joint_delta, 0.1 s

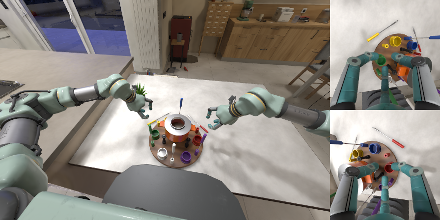R joints 80 52 -86 118 -130 77 2, 504 -170 194, 31 30 -90, -64 -63 -44, 34, tips 0 -25 147, 22 13 146, -21 12 147. L joints 75 52 -80 115 -130 80 -4, 517 181 193, 31 -30 -90, 64 -63 44, 34, tips 0 25 146, 22 -12 147, -22 -13 146. Torso joints 432. Base. Camera 105 13 667, 68 11 -73, 16 -99 0

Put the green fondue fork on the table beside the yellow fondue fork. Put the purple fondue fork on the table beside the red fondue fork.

R605435474521552669504501i500500500m499501499 L618445448525535660515500t500500500i500500500m500500500 T499 B500500500
